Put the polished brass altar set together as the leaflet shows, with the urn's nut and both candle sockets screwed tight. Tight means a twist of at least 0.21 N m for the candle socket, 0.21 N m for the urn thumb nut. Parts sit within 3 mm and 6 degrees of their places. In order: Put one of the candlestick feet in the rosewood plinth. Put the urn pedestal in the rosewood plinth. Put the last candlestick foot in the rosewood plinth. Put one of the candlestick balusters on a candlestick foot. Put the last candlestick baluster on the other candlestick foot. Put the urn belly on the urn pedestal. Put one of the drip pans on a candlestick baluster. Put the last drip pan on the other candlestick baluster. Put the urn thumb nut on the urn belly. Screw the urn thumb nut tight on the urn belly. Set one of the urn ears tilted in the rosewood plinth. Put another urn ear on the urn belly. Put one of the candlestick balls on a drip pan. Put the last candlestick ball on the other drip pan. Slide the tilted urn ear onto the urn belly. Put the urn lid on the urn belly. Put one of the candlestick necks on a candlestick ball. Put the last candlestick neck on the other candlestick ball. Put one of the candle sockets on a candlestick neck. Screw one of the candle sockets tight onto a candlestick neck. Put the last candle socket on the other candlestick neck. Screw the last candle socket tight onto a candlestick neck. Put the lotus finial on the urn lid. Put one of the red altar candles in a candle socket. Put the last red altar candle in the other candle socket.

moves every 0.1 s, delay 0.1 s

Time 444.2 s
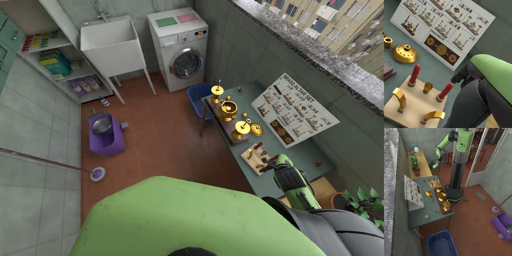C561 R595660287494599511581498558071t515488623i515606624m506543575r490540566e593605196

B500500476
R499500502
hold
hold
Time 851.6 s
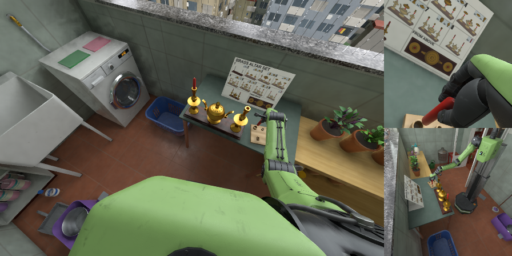C561 R615676362507599510557488581010t514532625i524557626m506557625r490542556e574618268

R499489501500501500500t502514496
R497478501
R492469500i498491497
R487462500499500501500
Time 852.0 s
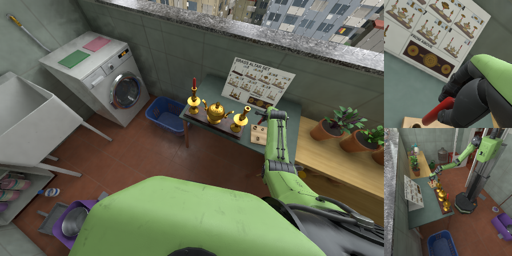C561 R615672362507599510558488581010t514532624i524557626m506557625r490543555e575618268

R481456501
R477453502499499501500
R474454501498497501500
R473453500498497501500
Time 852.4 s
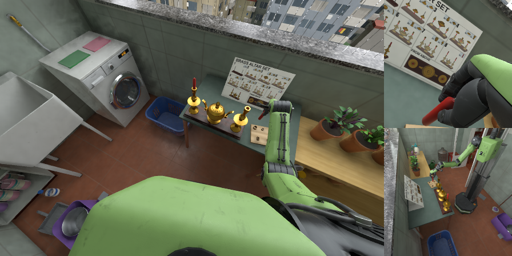C561 R608654362506599509558489581010t514532624i524557626m506557625r490543555e574619267

R471454500499496501500
R470454500499495501500
R469456500499493501500
R467458500499492501500
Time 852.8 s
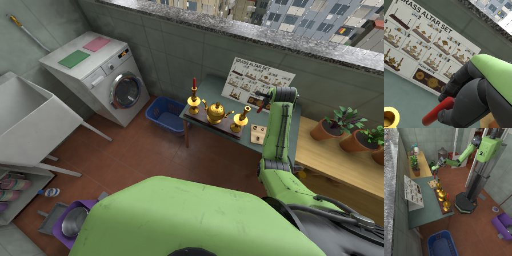C561 R596635362505600508553491584010t514532624i524557626m506557625r490543555e571618270

R465466500498491501500
R466475500498491501500
R475494500498493501500
R486510500498495501500
